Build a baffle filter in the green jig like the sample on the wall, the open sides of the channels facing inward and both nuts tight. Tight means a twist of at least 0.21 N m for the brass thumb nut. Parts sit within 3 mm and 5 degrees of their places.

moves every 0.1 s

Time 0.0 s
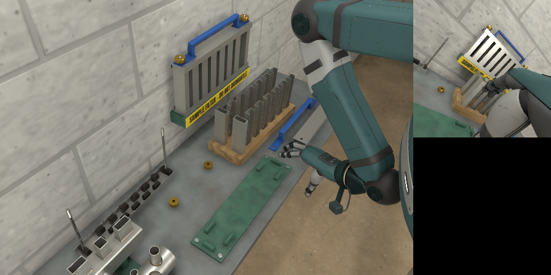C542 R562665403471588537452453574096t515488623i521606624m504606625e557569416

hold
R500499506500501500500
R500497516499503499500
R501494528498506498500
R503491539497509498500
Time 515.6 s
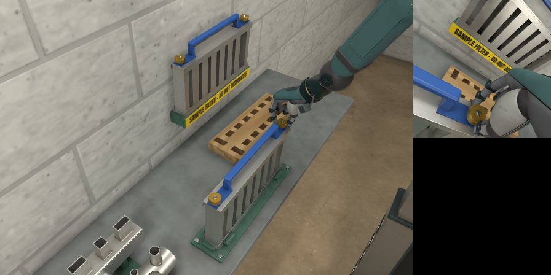C542 R559659446500600500438500579007t504532624i525563625m506544570e608531390

Rt513511496i494488495
Rt512512496i495487495
Rt510514496i496486496
Rt509515496
Rt503498500i498502500
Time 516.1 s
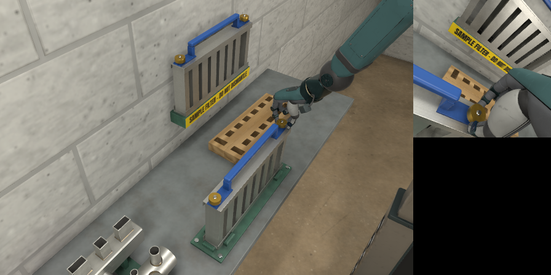C542 R559659446500600500438500579012t514528624i516566625m506544570e608531390

Rt501495500i499504500
Rt499496500i502504500
Rt493498500i507501500
Rt487503500i513497500
Rt485507500i514493500
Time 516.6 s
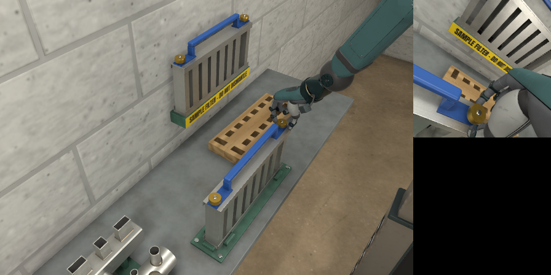C542 R559659446500600500438500579018t510524624i520570625m506544570e608531390

Rt490509499i510492499
Rt499510499i502491498
Rt507512499i495488497
Rt511513498i492486496
Rt511508500i492488497
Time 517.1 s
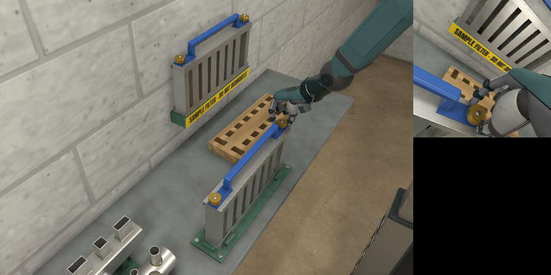C542 R559659446500600500438500579003t501535624i530561625m506544570e608531390

Rt511508499i493489496
Rt512508499i493489496
Rt512509497i493489495
Rt513510497i493488495
Rt513511496i493488495
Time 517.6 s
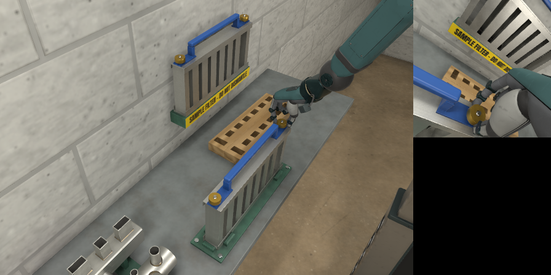C542 R559659446500600500438500579008t505531624i524564625m506544570e608531390

Rt512512496i494487495
Rt512513496
Ri498486496
Rt503498500i498500500
Rt501495500i499503500
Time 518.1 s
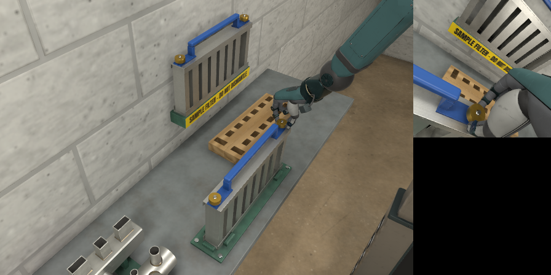C542 R559659446500600500438500579012t514528624i515567625m506544570e608531390

Ri500504500
Rt496497500i505502500
Rt489501500i511498500
R500500500t485506500i515494500
Rt487508499i513492499
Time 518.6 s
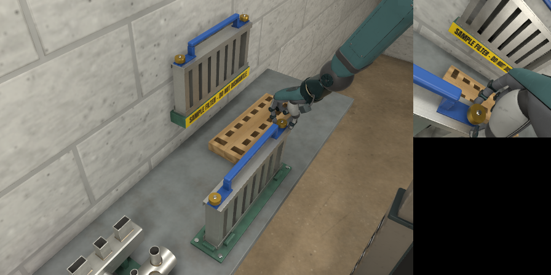C542 R559659446500600500438500579015t504525624i526568625m506544570e608531390

Rt495509499i505492499
Rt505511499i497489498
Rt510513499i492486497
Rt512508500
Ri493489496
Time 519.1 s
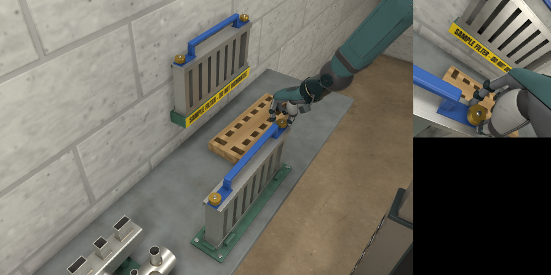C542 R559659446500600500438500579003t501534624i530560626m506544570e608531390

Rt511508499
Rt511509498i492489495
Rt512509497i492489495
Rt512510496i492488495
Rt512512496i494487495
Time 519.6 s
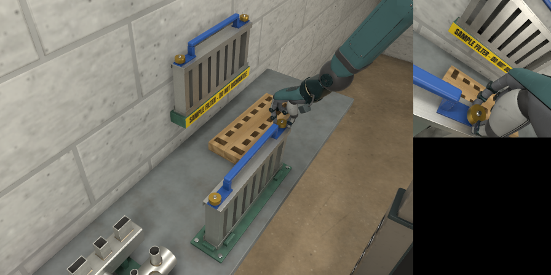C542 R559659446500600500438500579009t507531625i523564626m506544570e608531390

Ri495486495
Rt509514495
Rt502499499i497500499
Rt500496499i499502499
Rt500495500i500504500
